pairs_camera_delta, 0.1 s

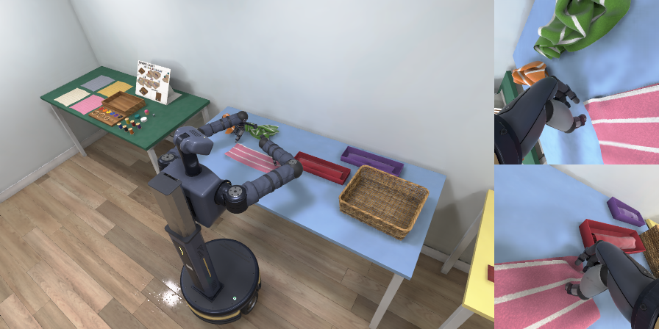R 208 -10 1900, 5 73 68, 96 -23 18, 26, tips 15 19 125, 15 75 125, 6 43 74, -10 40 66, -21 39 60. L -68 -169 2084, -39 83 40, -23 33 -92, 14, tips 15 -26 124, 15 -67 125, 7 -43 74, -10 -40 66, -21 -39 60. Base. Camera 1336, -10 -72 -69

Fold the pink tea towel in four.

R: position x=+0 y=+0 z=+0 grip=-1 thumb thumb_x=+0 thumb_y=+0 thumb_z=+0 index index_x=+0 index_y=+0 index_z=+0 middle middle_x=+0 middle_y=+0 middle_z=+0 ring ring_x=+0 ring_y=+0 ring_z=+0 little little_x=+0 little_y=+0 little_z=+0 | L: position x=-3 y=-13 z=-5 rotation rx=+2.9 ry=+6.7 rz=-0.9 grip=-1 thumb thumb_x=+0 thumb_y=+0 thumb_z=+0 index index_x=+0 index_y=+0 index_z=+0 middle middle_x=+0 middle_y=+0 middle_z=+0 ring ring_x=+0 ring_y=+0 ring_z=+0 little little_x=+0 little_y=+0 little_z=+0 | base forward=+0 left=+0 turn_left=+0.0
